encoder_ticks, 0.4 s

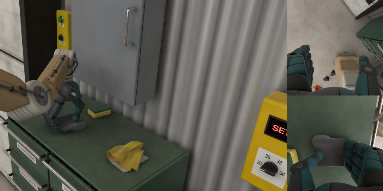R joints 38 32 61 30 -102 -134, 594 -434 30, -2 3 -100, -64 77 3, 78, tips 0 -55 181, 43 49 183, 14 49 183, -14 49 183, -43 49 183. L joints 49 11 46 13 -93 95, 655 241 -12, 0 0 -100, 0 -100 0, 156, tips 0 97 180, 43 -93 183, 14 -93 183, -14 -93 183, -43 -93 183. Torso joints 680. Camera -474 -667 634, 91 -8 -40, -4 -99 9
2478,2410,2737,2394,892,526,78,0,-55,181,43,49,183,14,49,183,-14,49,183,-43,49,183,2601,2174,2567,2196,995,3134,156,0,97,180,43,-93,183,14,-93,183,-14,-93,183,-43,-93,183,680

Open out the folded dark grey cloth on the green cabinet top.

2481,2417,2747,2406,873,530,71,0,-48,180,43,48,183,14,49,183,-14,49,183,-43,49,183,2600,2174,2568,2196,994,3134,156,0,97,180,43,-93,183,14,-93,183,-14,-93,183,-43,-93,183,680
